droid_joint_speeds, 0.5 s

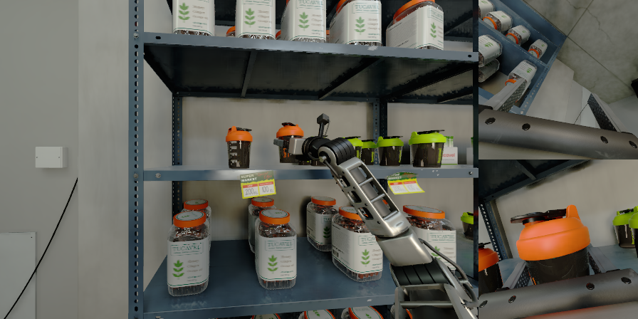R joints 147 102 -87 106 -133 55 24, 343 -630 1384, 82 -53 22, -54 -84 0, 81. L joints 142 20 -77 72 -57 106 -134, 359 39 1354, 31 -29 -91, 40 90 -15, 110. Torso joints 373. Camera 98 -69 1320, 65 -76 0, -76 -65 0

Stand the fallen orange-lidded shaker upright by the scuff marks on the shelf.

[-0.01, 0.05, -0.02, 0.05, -0.06, -0.04, 0.06, 0.36, 0.00, 0.00, 0.00, 0.00, 0.00, 0.00, 0.00, 0.00, 0.000]
